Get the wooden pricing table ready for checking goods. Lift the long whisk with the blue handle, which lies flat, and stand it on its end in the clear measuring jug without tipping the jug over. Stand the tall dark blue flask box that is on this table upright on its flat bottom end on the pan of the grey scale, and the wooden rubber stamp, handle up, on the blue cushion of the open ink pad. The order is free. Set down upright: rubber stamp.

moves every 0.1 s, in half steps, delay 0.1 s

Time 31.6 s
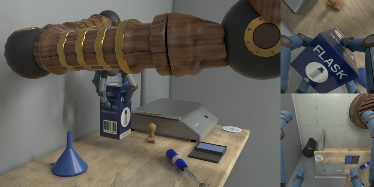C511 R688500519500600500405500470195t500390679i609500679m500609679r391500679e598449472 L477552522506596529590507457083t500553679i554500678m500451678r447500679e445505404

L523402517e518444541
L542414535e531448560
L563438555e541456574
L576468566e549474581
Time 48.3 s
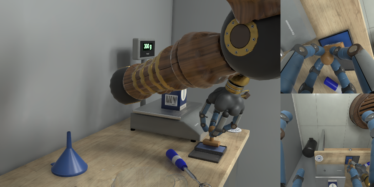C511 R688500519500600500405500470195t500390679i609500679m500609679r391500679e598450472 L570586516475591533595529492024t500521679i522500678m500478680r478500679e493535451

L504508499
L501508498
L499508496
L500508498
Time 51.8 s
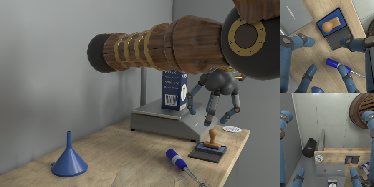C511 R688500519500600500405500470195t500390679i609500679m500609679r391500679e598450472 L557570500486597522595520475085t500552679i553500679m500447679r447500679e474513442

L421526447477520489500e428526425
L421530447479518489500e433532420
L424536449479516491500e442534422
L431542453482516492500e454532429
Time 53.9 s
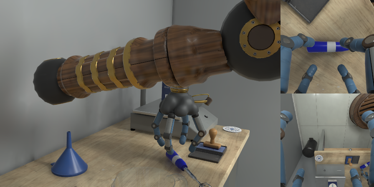C511 R688500519500600500405500470195t500390679i609500679m500609679r391500679e598450472 L532589483500600500588500453085t500552679i553500679m500447679r447500679e454528415

L503542497
L504542499e505522497
L504534499e503514497
L501524498e501510498
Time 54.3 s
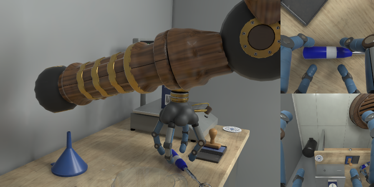C511 R688500519500600500405500470195t500390679i609500679m500609679r391500679e598450472 L532599483500600499588500453085t500552679i553500679m500447679r447500679e455532414

L501512498
hold
hold
hold
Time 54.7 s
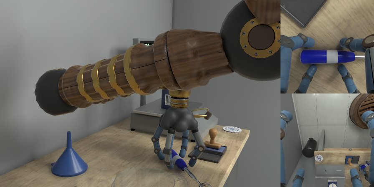C511 R688500519500600500405500470195t500390679i609500679m500609679r391500679e598450472 L533601482500600499588500453085t500552679i553500679m500447679r447500679e455533414

Lt500496500i495500500m500505500r505500500
hold
Lt500496500i495500500m500505500r505500500
Lt500496500i495500500m500505500r505500500
Lt500496500i495500500m500505500r505500500
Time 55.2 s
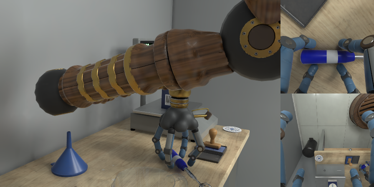C511 R688500519500600500405500470195t500390679i609500679m500609679r391500679e598450472 L533601482500600500588500453075t500548679i547500679m500453679r453500679e455533414

Lt500496500i495500500m500505500r505500500
Lt500496500i495500500m500505500r505500500
Lt500496500i495500500m500505500r505500500
Lt500496500i495500500m500505500r505500500
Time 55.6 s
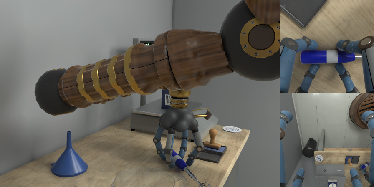C511 R688500519500600500405500470195t500390679i609500679m500609679r391500679e598450472 L533601482500600500588500453064t500542678i541500679m500459679r459500679e455533414

Lt500496501i495500500m500505500r505500500
Lt500496501i495500500m500505500r505500500
Lt500495500i495500500m500506500r505500500
Lt500494500i495500500m500506500r505500500
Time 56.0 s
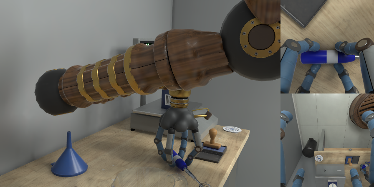C511 R688500519500600500405500470195t500390679i609500679m500609679r391500679e598450472 L533601483500600500588500453053t500537679i536500679m500464679r464500679e455533414

Lt500494500i499500500m500500499r506500500
Lt500495499i500499499r501500499
Lt500496498i492499497m501509497r507500497
Lt500493496i484499494m501517494r513501494
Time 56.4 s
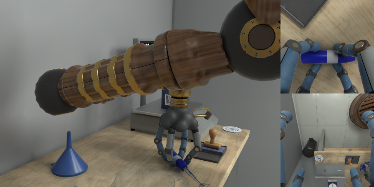C511 R688500519500600500405500470195t500390679i609500679m500609679r391500679e598450472 L533601482500600499588500453048t500533679i535500679m499464679r466499679e455533414

Lt500489494i479500491m501522491r519501491
Li482498492
Li484496493m503517492r516503493
Li487493494m506514494r513506494
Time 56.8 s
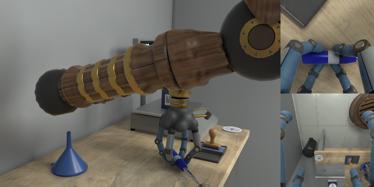C511 R688500519500600500405500470195t500390679i609500679m500609679r391500679e598450472 L533601482500600500588500453041t500531678i530504677m496471677r471496677e455533414

Lr514507494
Li486492494
Lm507514494r514508494
hold
R501498498 L501496498i486491494r514509494
R501492498e501496504 L501490498e502494501
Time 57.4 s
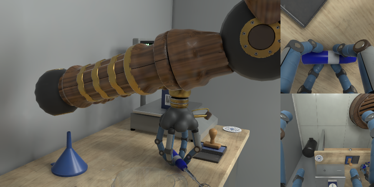C511 R688500519500600500405500470195t500390679i609500679m500609679r391500679e598450472 L533601482500600500588500453041t500531677i530504677m496470678r470497677e455533414

R503482497e501486504 L502480500i486490494m508514494r514510494e502484501
R503474497e501478504 L502472500m509515493r514511493e502474501
R503466497e501470504 L501464498e500466502
R501458498e500464502 L501456498i486489494r514512493e500460502
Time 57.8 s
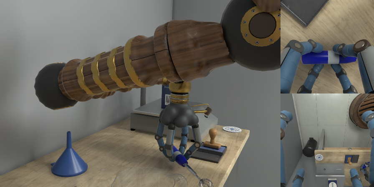C511 R688494519500600500405500470195t500390679i609500679m500609679r391500679e598444472 L532595483500600500588500453041t500531678i530503678m496470678r470497678e455527413

R501450498e502460501 L501450498e501458504
R501450498e502462501 L501450498i486488493m510514493e501458504
R503458497e501464504 L502456500e501460504
R503458497e501464504 L502456500e503460503
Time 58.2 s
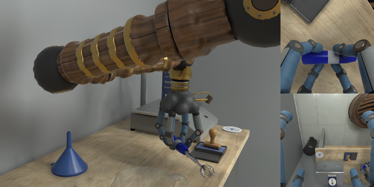C511 R688484519500600500405500470195t500390679i609500679m500609679r391500679e598435472 L532585482500600500588500453041t500531678i530503678m496470678r470497678e455518414

R502458500e501462504 L502456500i486488493m512514493e503460503
R502458500e501462504 L501456498e502460501
R503458497e501462504 L503458497e502460501
R503456495e500462502 L501456498e500458502
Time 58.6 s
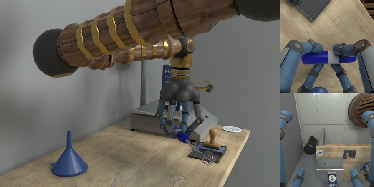C511 R688475519500600500405500470195t500390679i609500679m500609679r391500679e598425472 L533575483500600500588500453041t500531678i530503678m497470678r470497678e455509414

R501460498e500464502 L501458498e501460504
R501462498e501466504 L501460498e502462501
R501460498e501464504 L502458500e503460503
R503460497e501464504 L502458500e503460503
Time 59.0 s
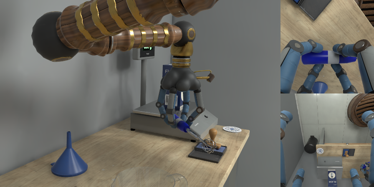C511 R688466519500600500405500470195t500390679i609500679m500609679r391500679e598416471 L532566483500600500588500453041t500531678i530503678m497470678r470497678e455499414

R503458497e501464504 L503458497e502460501
R503456497e501462504 L501456498e500458502
R503456497e501462504 L501454498e500458502
R501458498e501462504 L501456498e503460503
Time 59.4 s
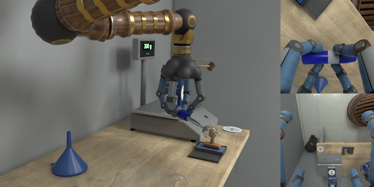C511 R688456519500600500405500470195t500390679i609500679m500609679r391500679e598407472 L532557482500600500588500453041t500531678i530503678m497470678r470497678e455490414

R501458498e501462504 L501458498e503460503
R501456498e501462504 L502456500e501458504
R503458497e501464504 L502456500e503458503
R503458497e501462504 L503456497e503458503
